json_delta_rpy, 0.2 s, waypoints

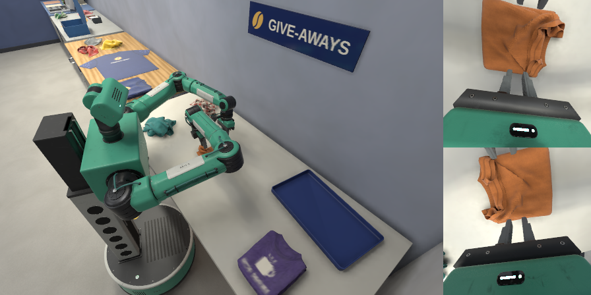R 442 121 110, 16 -7 -98, 22 -97 11, 22. L 572 152 106, -11 -14 -98, -23 97 -11, 22. Base. Camera 270 -779 950, 21 70 -69, 96 -29 0

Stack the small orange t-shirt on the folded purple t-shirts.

{"right": {"position": {"x": 9.1, "y": -35.5, "z": -6.0}, "rotation": {"roll": 0.1, "pitch": 0.2, "yaw": 0.0}}, "left": {"position": {"x": 6.3, "y": -38.2, "z": -5.3}, "rotation": {"roll": 0.1, "pitch": -0.1, "yaw": 0.0}}, "base": {"forward": 0.1, "left": 0.5, "turn_left": 0.0}}
